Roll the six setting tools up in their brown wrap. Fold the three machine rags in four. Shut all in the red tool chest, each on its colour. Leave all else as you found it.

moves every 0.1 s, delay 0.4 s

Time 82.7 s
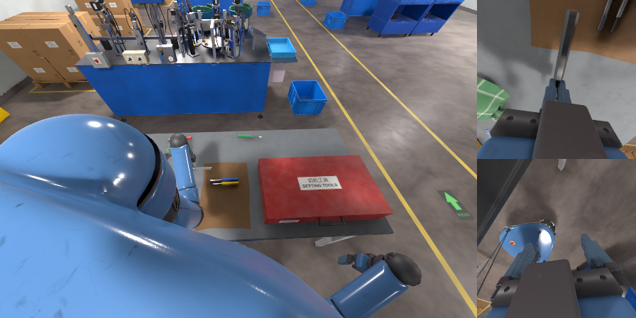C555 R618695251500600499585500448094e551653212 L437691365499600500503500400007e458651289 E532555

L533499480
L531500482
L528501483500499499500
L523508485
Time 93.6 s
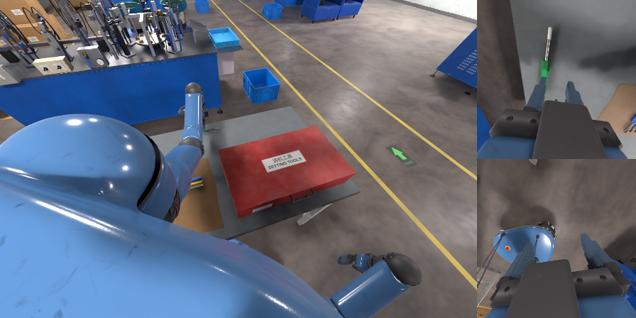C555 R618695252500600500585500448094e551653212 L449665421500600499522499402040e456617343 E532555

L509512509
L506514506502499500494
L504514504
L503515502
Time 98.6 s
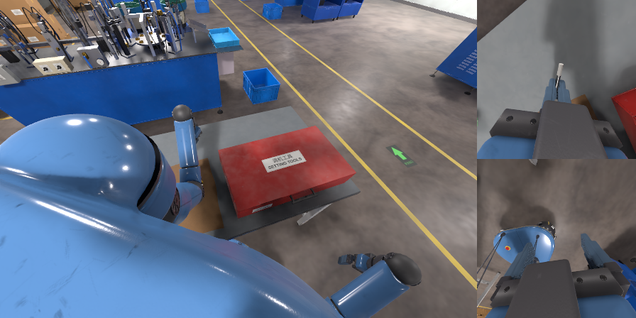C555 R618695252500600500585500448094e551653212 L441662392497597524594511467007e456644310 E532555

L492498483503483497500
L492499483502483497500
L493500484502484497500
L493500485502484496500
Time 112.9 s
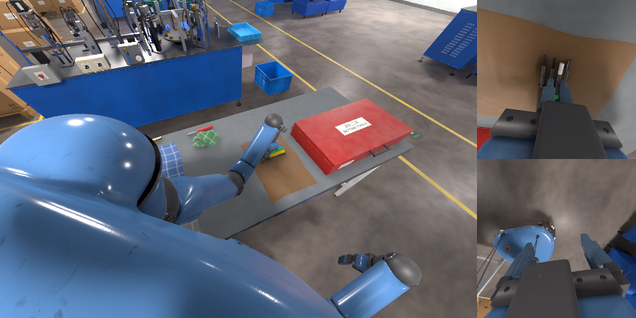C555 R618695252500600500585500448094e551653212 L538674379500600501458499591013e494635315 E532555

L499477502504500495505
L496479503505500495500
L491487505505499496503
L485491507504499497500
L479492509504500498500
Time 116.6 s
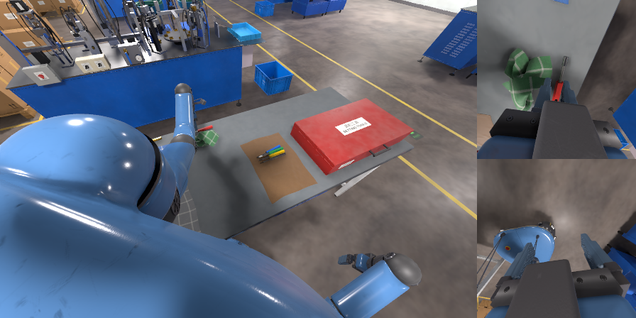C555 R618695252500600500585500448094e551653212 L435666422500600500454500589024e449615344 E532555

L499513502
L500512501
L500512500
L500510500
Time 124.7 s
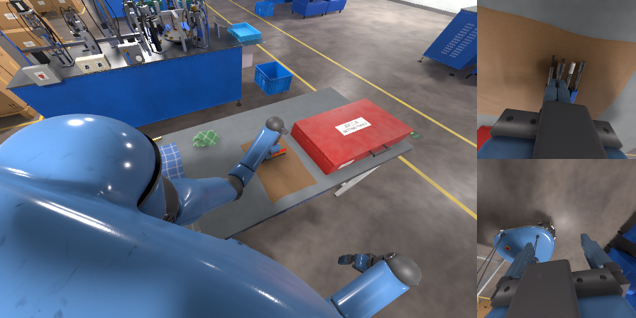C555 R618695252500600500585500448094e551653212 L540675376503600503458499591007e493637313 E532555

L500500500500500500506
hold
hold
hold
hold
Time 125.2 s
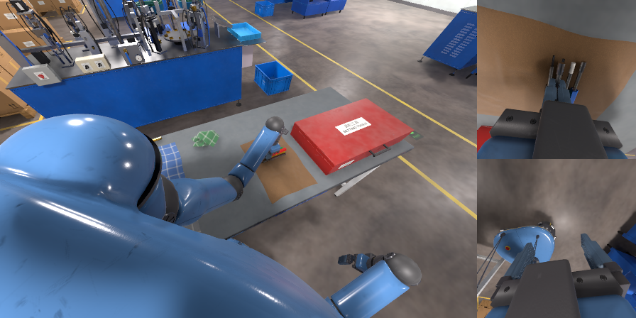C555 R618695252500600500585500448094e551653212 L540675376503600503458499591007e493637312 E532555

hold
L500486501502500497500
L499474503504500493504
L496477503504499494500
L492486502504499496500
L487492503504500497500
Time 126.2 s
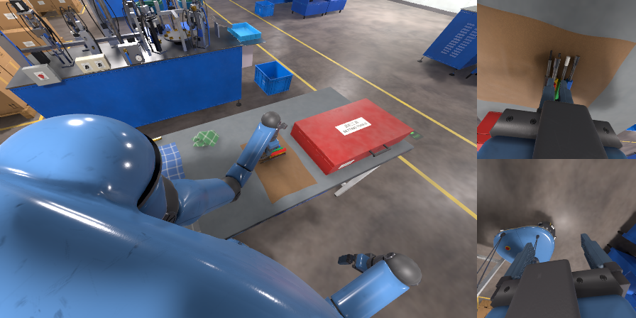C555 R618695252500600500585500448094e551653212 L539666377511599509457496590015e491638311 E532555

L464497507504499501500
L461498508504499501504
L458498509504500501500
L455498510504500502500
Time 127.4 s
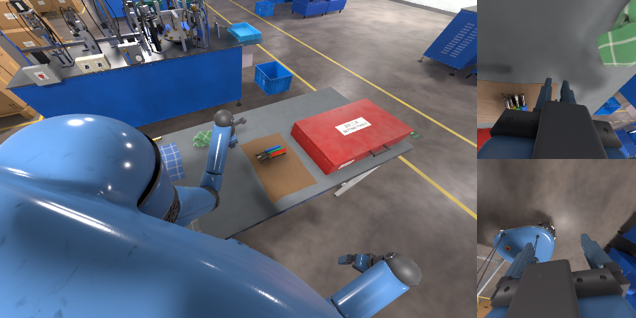C555 R618695252500600500585500448094e551653212 L488662387508596526456480588020e470646305 E532555

L446498508498499505500
L448498507498500504500
L449499507497500503500
L452500507496499503500
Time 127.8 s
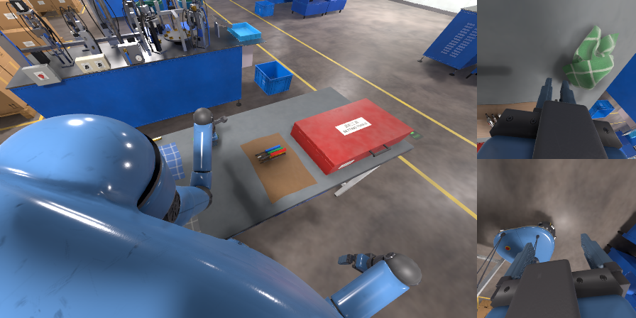C555 R618695252500600500585500448094e551653212 L464662391502596527457476587020e463646306 E532555

L455500507496499503500
L456500505496500502500
L457501504495500500505
L458501503494500499500
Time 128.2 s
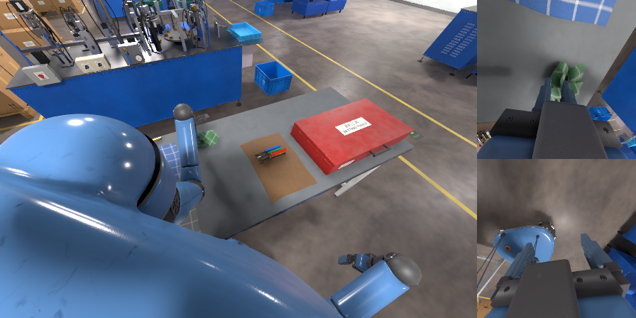C555 R618695252500600500585500448094e551653212 L440662394496597523458477588023e455643312 E532555

L459501503494500499500
L459502504493500498500
L459503504493500498500
L459503504
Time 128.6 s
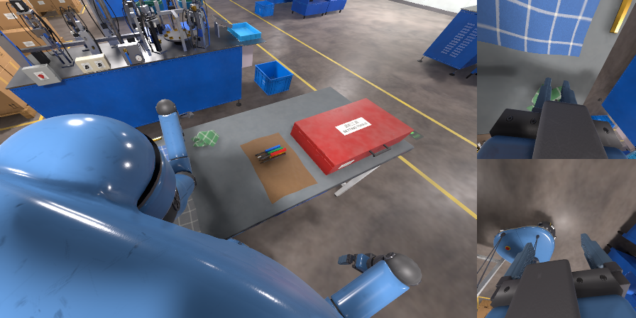C555 R618695252500600500585500448094e551653212 L420662396495599516458483589023e447638318 E532555

L459503505
L459503506
L459503506501500501503
L461503505
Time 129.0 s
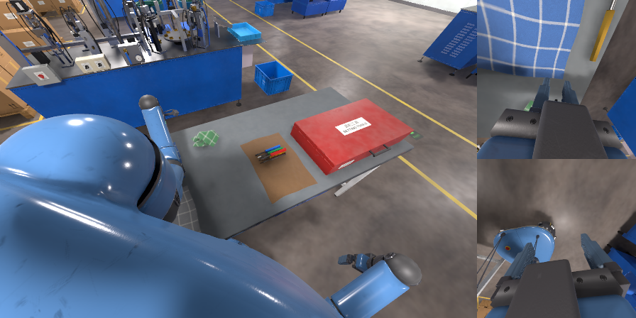C555 R618695252500600500585500448094e551653212 L402663398498600505458494590028e436629326 E532555

L465503504
L473503503
L481503502501500501495
L490501501
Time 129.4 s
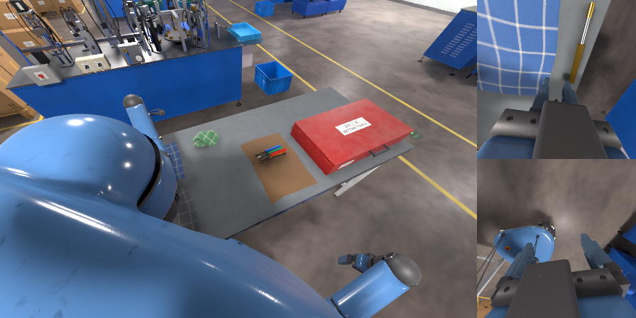C555 R618695252500600500585500448094e551653212 L383665400498600505458495590028e426620330 E532555

hold
L500499500501500500506
L501500500
hold
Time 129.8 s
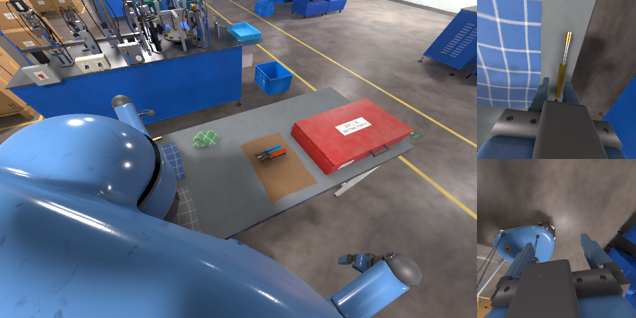C555 R618695252500600500585500448094e551653212 L371667401497600505458494590031e419611333 E532555

hold
hold
hold
hold
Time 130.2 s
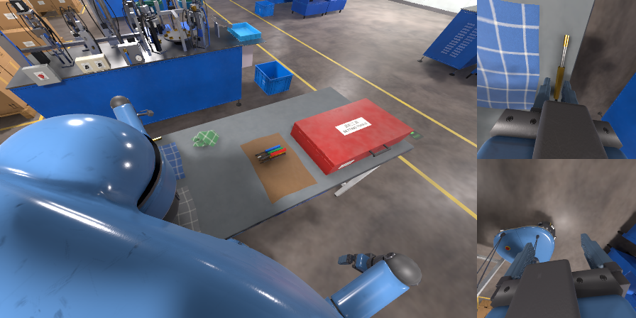C555 R618695252500600500585500448094e551653212 L370667401497600506458493590026e418611333 E532555

L495501498500499500500
L490502497501498500503
L487504497501498501500
L486506496501498501496
L487508496502498500500
L490509497502498500495
L493509498501498501500
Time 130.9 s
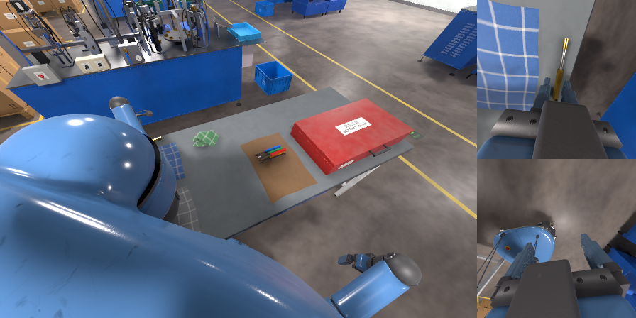C555 R618695252500600500585500448094e551653212 L368667400497600507456492590026e417611332 E532555

L495510498
L497512498
L497511499
L498509500
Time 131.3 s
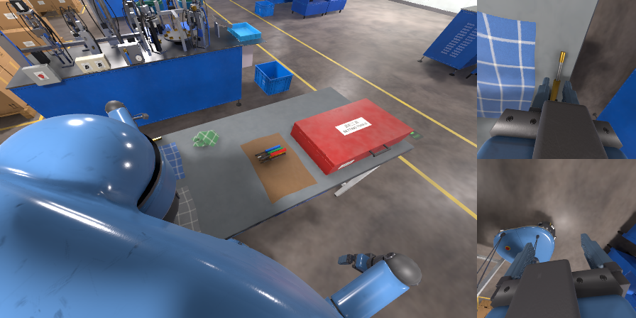C555 R618695252500600500585500448094e551653212 L362671399496600509454490588029e414609331 E532555

L499507500
L500504500
hold
hold
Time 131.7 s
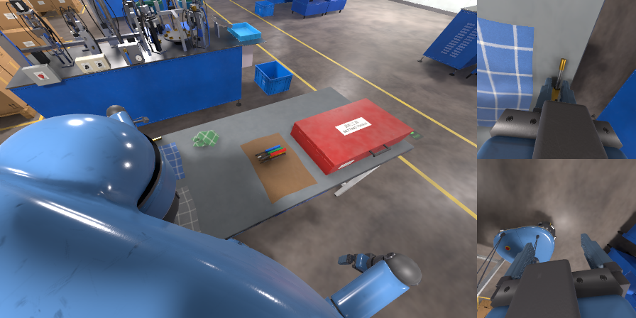C555 R618695252500600500585500448094e551653212 L361676398496599509453490588021e413608331 E532555

L501500500500500500493
hold
hold
hold
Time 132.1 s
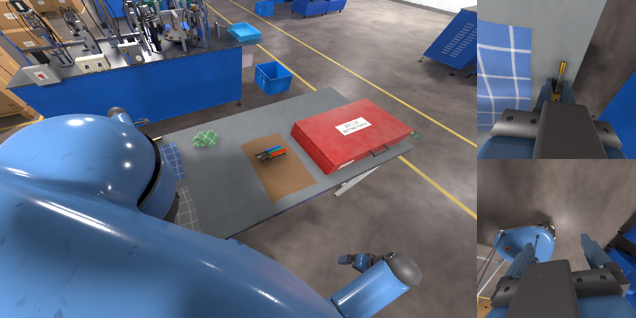C555 R618695252500600500585500448094e551653212 L360678398495599509453490588021e413607332 E532555

L500500500500500500495
hold
L500499500500500500497
hold
L500499500500500500497
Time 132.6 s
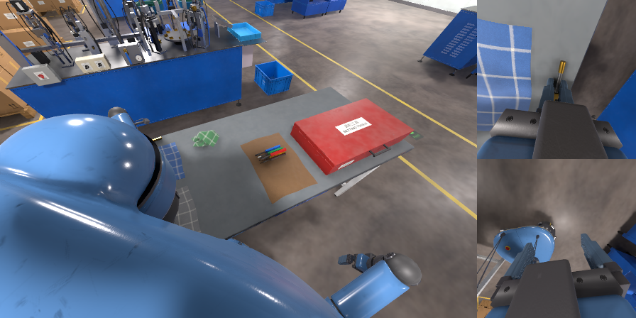C555 R618695252500600500585500448094e551653212 L360678398495599509453490588009e413607332 E532555

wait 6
L507486498
L516474497
L526472496500500499500
L534475495499500499500
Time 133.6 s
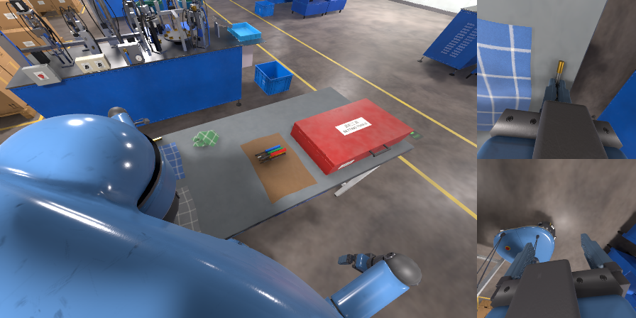C555 R618695251500600500585500448094e551653212 L360678398495599509453490588007e413607332 E532555

L539484496
L541492497499500499500
L544496497
L547496497499501499500
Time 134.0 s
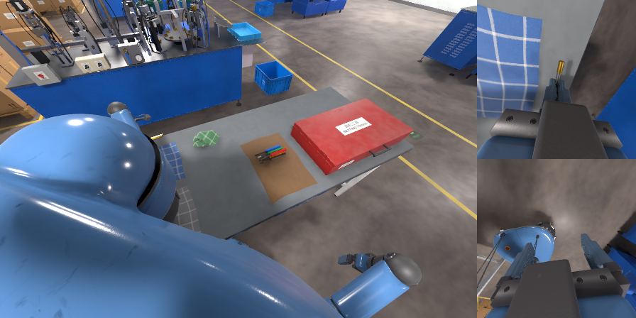C555 R618695251500600500585500448094e551653212 L367670397496599509453490588007e418616329 E532555

L549496498
L551496498
L551496499503501501500
L551496501506501502500
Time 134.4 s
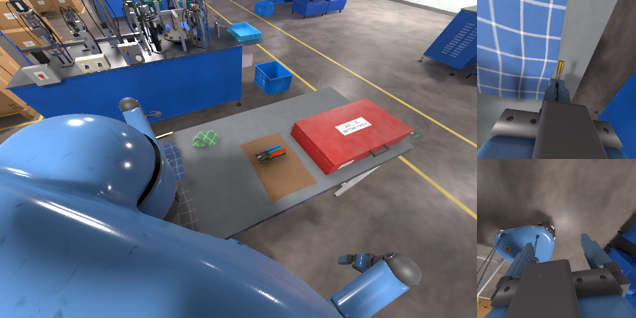C555 R618695251500600499585500448094e551653212 L385665396496600508453491588007e429626326 E532555

L551496500507501501500
L551497499506501500500
L552498499505501500500
L552499499504501499500
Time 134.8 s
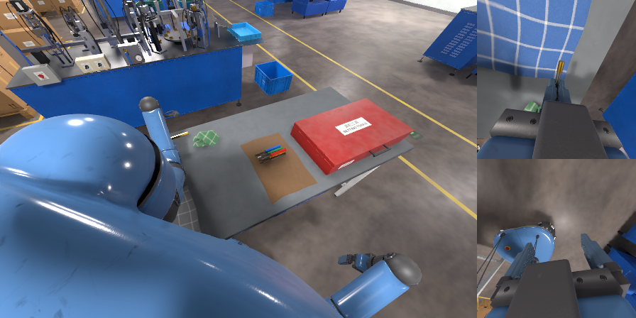C555 R618695251500600499585500448094e551653212 L407663395495599510454489588007e440633322 E532555

L551500498504501498500
L551500497503501498500
L551500496502501497500
L551500494502501496500
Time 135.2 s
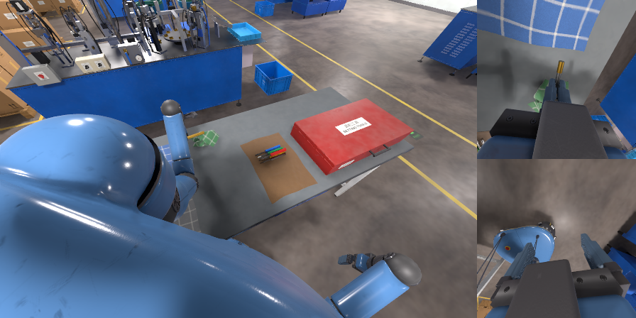C555 R618695252500600500585500448094e551653212 L430662396493598519456480587007e452640316 E532555

L550500494501500496500
L549501494500500496500
L549501494500501496500
L549501495500501496500
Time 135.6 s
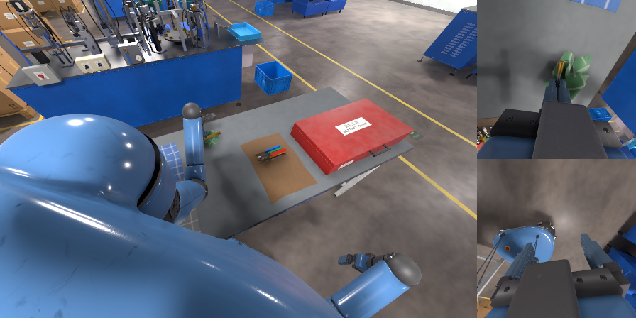C555 R618695252500600500585500448094e551653212 L453662395496597524456477587007e460643311 E532555

L549500494499501496500
L549500494498501496500
L548500493497501497500
L548500492497501498500
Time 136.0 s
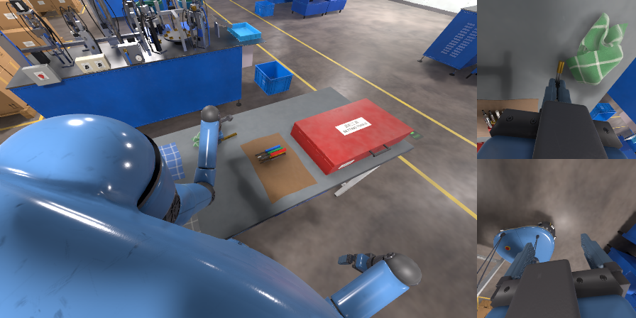C555 R618695251500600500585500448094e551653212 L476663392501597525456479587007e467644309 E532555

L548500492497501498500
L548500491496501498500
L548501489495500499500
L546502488495500500500
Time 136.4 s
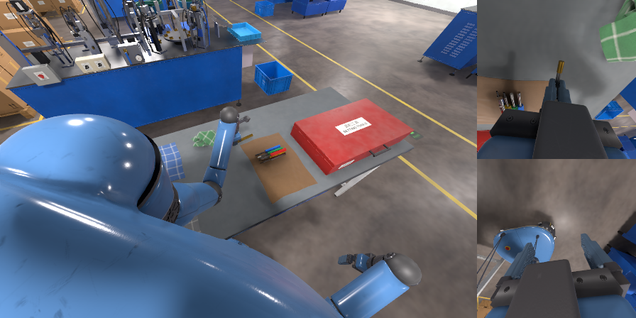C555 R618695252500600500585500448094e551653212 L497663390506597522456483588007e474643310 E532555

L542504489495501501500
L536507490495500502500
L527507491496500502500
L519505493497500502500
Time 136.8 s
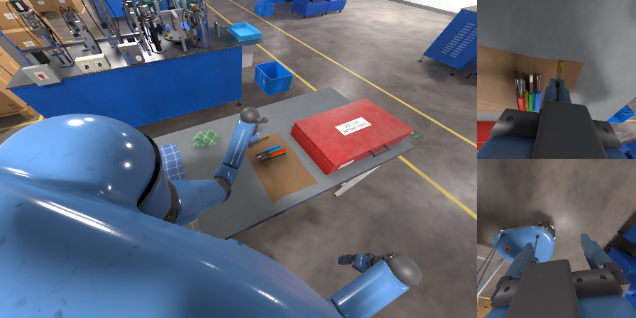C555 R618695252500600500585500448094e551653212 L519664386508599515456490589007e483640312 E532555

L510502496
hold
hold
hold
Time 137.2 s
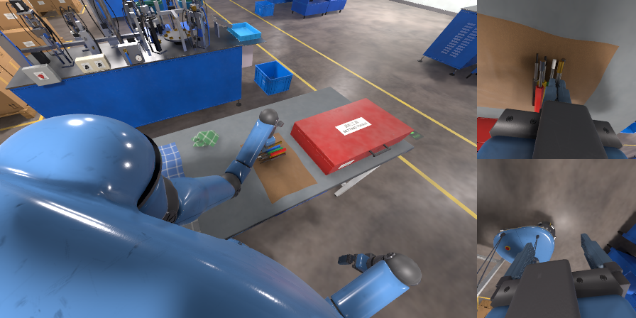C555 R618695251500600500585500448094e551653212 L535667381504600508457495590007e492636315 E532555

hold
L500502500499500500500
L500504500
L500505500499501501500
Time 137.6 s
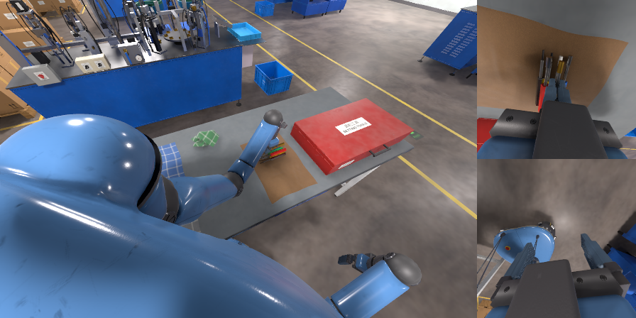C555 R618695252500600500585500448094e551653212 L538668381503600506457496590007e493635315 E532555

L499506499498501502500
L499505499498500501500
L500504499498500501500
L500502500
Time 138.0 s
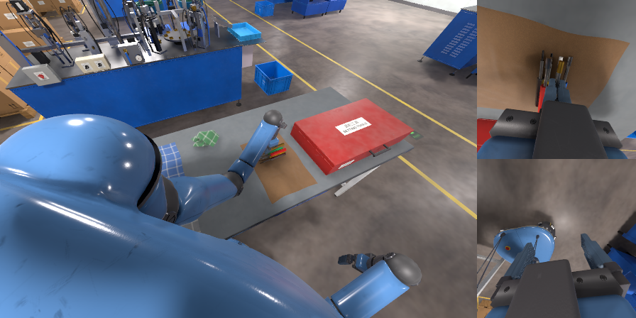C555 R618695252500600500585500448094e551653212 L538669381503600505457496590007e493635315 E532555

L500500500
hold
hold
L500500500
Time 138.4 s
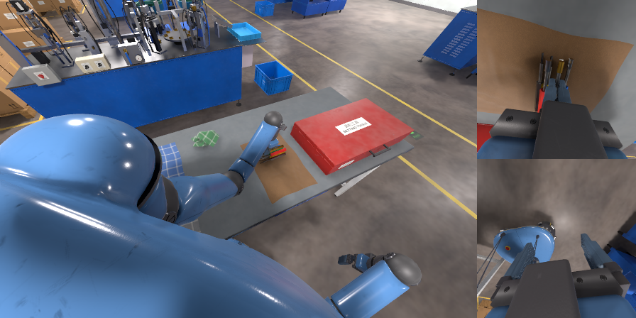C555 R618695251500600500585500448094e551653212 L538672380500600502457498590007e494634316 E532555

L500502500
L500502500
L500502500
L500502500
L500502499
L500502500
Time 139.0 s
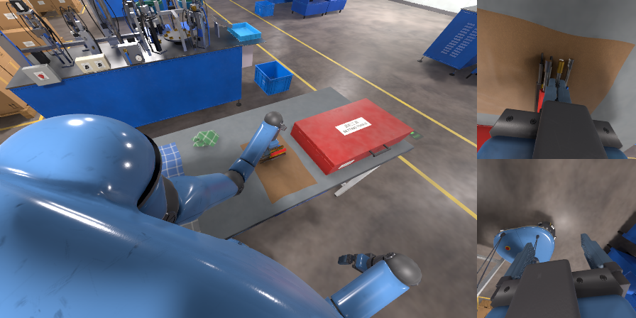C555 R618695252500600500585500448094e551653212 L538673380500600502458498591007e494634316 E532555

L500499500
hold
hold
hold
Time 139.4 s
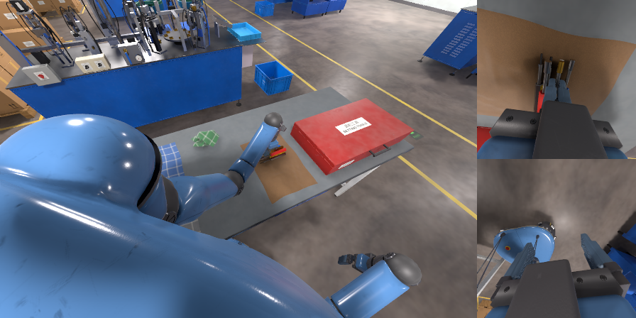C555 R618695252500600500585500448094e551653212 L538674380500600502457498590007e494634316 E532555

hold
hold
L500500500500500500506
hold
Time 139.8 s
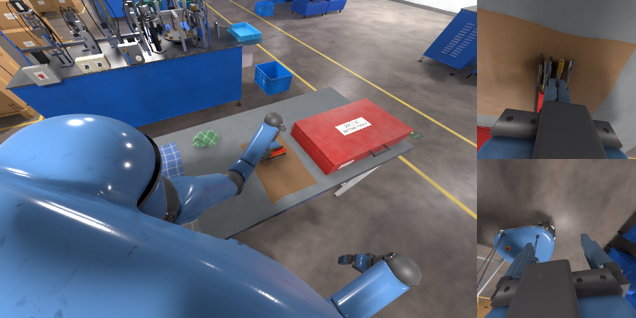C555 R618695251500600500585500448094e551653212 L538674380500600502458498591007e494634316 E532555

hold
hold
hold
hold
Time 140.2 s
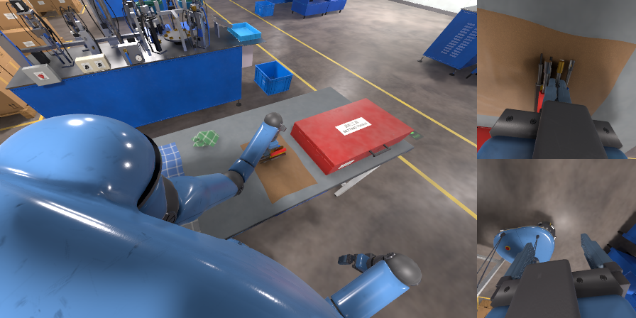C555 R618695252500600500585500448094e551653212 L538674380500600502458498591007e494634316 E532555

hold
R500498500 L500498500
R500492500e500492500 L500492500e500493500
R500484500e500484500 L500484500e500484499
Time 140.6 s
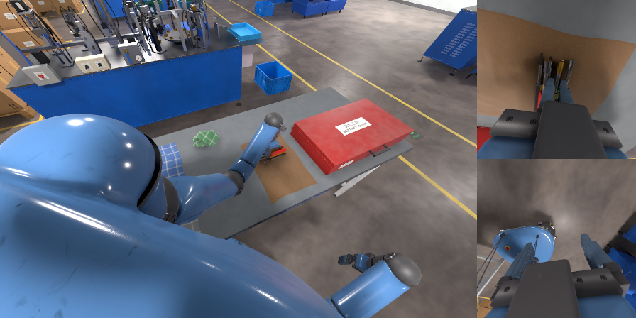C555 R618695252500600500585500448094e551653212 L538674380500600502458498591013e494634316 E532555

R500478500e500479500 L500478499e500480500
R500474499e501479501 L499474499e501479501
R500475500e501480500 L500475500e501479501
R500480500e500480500 L500479500e500480500
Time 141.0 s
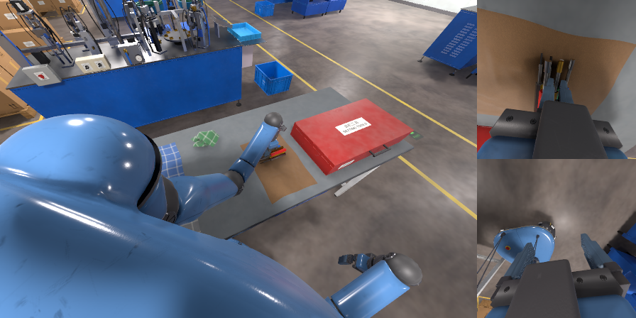C555 R618695251500600500585500448094e551653212 L538673380500600502458498591013e494634316 E532555

R500481500e500480500 L500481500e500480500
R500481500e500480500 L500481500e500480500
R500480500e500480500 L500480500e500480500
R499481500e499480500 L500481500e500481499
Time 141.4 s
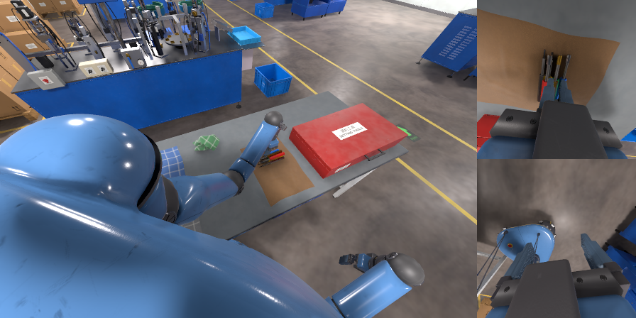C555 R618693252500600500585500448094e551653212 L538672381500600502458498591013e494634316 E532555

R499485500e499480499 L500485500e499481499
R500492500e499486499 L499492500e499488498
hold
L500500500
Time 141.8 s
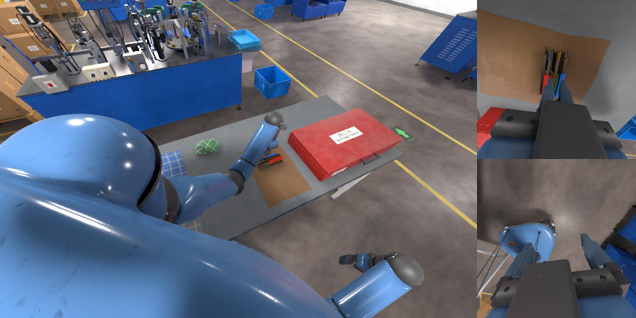C555 R618694252500600500585500448094e551653212 L538672380500600502458498591013e494634316 E532555

hold
hold
R500495509500496500497 L502499498500503500504
R499490519500491500493 L503499497500505500503
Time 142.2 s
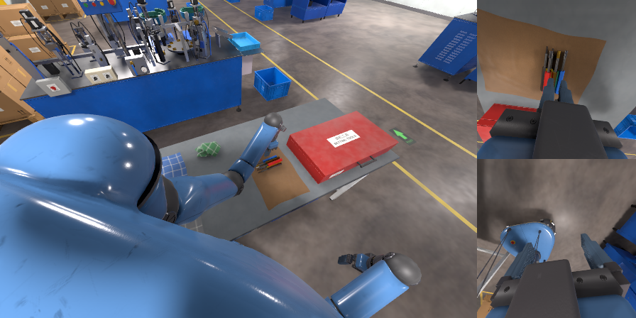C555 R618696252500600500585500448094e551653212 L538674381500600502458498591013e494634316 E532555

R498487526501488499500 L505499497500507500500
R498485531501486498488 L507499497500509500505
R498484534502484498500 L507499496500510500500
R498484534503484497495 L507499496499510500504
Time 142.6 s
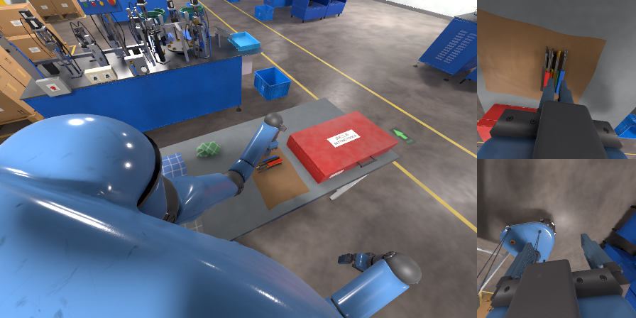C555 R618695253500600500587500450094e552653212 L538674380500600502459498591013e494634316 E532555

R497485534503484496500 L507499496499510500500
R496486535503484496496 L507499497500510500500
R496488534503485497500 L507499496500510500500
R497488534503485498495 L507499496500510500504
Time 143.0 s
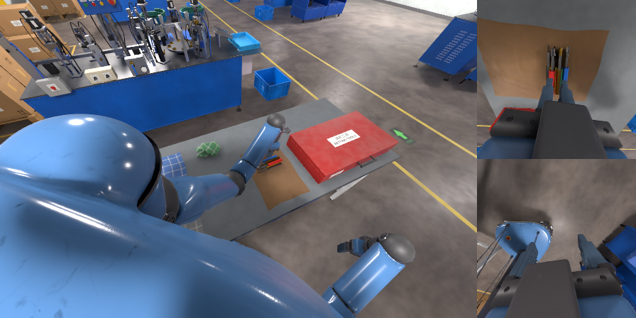C555 R617688266503600501595498470082e557653216 L541673379500600502471498596016e495634315 E532555

R497489534502484498500 L507500496500510500500
R496491533501484499496 L507500497499509500500
R495492533501484499500 L507500497499509500500
R494493533501484499495 L507499496500510500503
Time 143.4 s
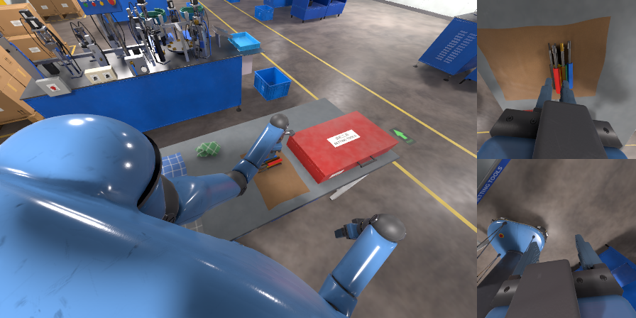C555 R615682282507600507600493493073e562652222 L544673377500600501487499599020e497633315 E532555

R493494531500485499500 L507499496500510500500
R492494530499485499496 L506499496500510500500
R492494530499484499500 L506499496500510500500
R492494530498484500495 L507499496500509500504
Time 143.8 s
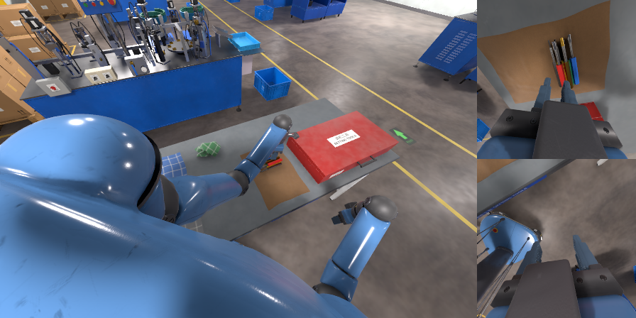C555 R614678297508599510598491518064e567651231 L547673376500600500502500600024e499633315 E532555

R493494531498485500500 L507499497500509500500
R493495531497485500496 L507500497500510500500
R491495530497484501500 L507500496500510500500
R490496529496484502495 L507500496500509500503
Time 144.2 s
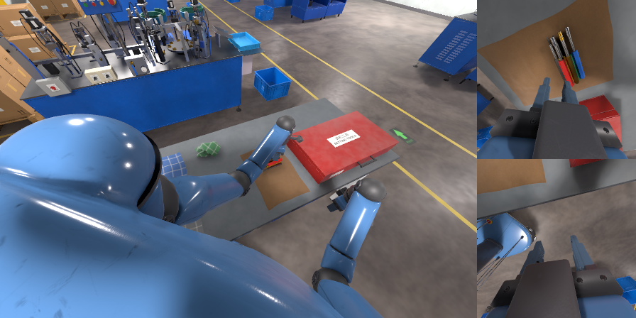C555 R610676311507599511591490541055e570648241 L550673374500600500517500598027e500632315 E532555

R491497528495485502500 L507499496500509500500
R491497528495485502497 L506499496500510500500
R492497527497486501500 L506499497500509500500
R493498525499487500500 L505499497500508500500
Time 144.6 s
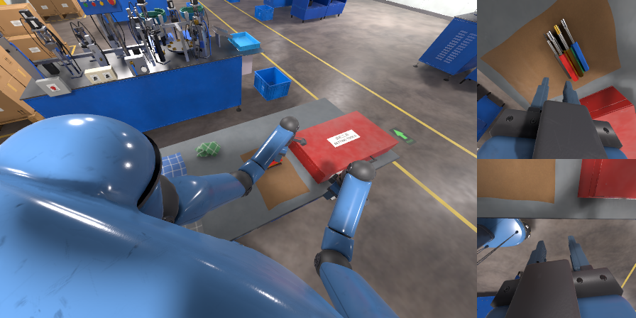C555 R607674325504600507578493562046e573642253 L553673373500600500532500595031e502631314 E532555

R494499520500490500500 L504499497500506500500
R496499513501493500500 L503499498500504500505
R498499507
R499499502500499500503
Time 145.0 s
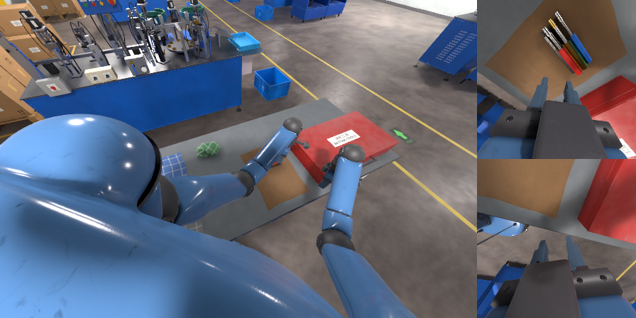C555 R603673337500600500561500579038e575634266 L556673371500600500545500589034e503631314 E532555

hold
L500500500500500500497
hold
R500499500500500500495
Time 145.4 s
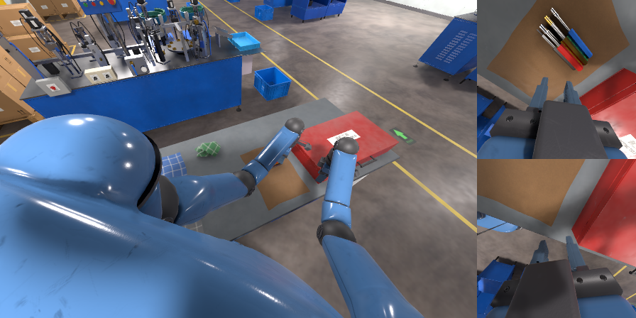C555 R601672344500600500552500585038e575630271 L558673371500600500551500586034e504630314 E532555

L500499499500500500507
hold
R500500499
hold
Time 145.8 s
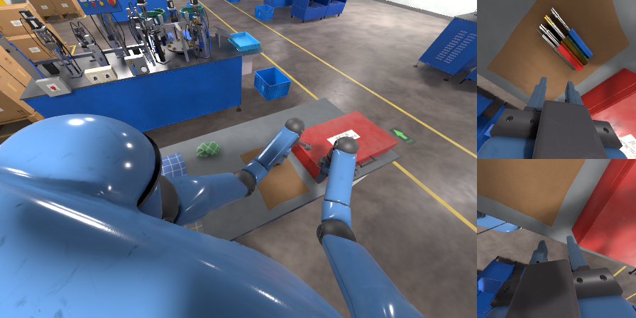C555 R601672344500600500552500586041e575630271 L558673371500600500551500586039e504630314 E532555

hold
hold
E491501
E467503
E435506
